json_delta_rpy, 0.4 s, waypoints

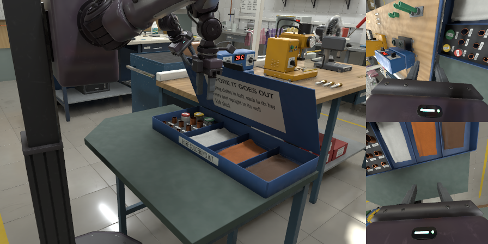R 391 -194 282, -1 0 -100, 0 -100 0, 53. L 562 183 322, 62 9 -78, -77 -11 -63, 38. Base. Camera -146 -984 562, 46 80 -37, 87 -49 3

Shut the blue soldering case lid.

{"right": {"position": {"x": 0.1, "y": 0.6, "z": -0.1}, "rotation": {"roll": 0.0, "pitch": -0.4, "yaw": 0.8}}, "left": {"position": {"x": -45.2, "y": -6.5, "z": -24.9}, "rotation": {"roll": -0.8, "pitch": 3.7, "yaw": -0.1}}, "base": {"forward": -0.2, "left": 0.3, "turn_left": 0.0}}
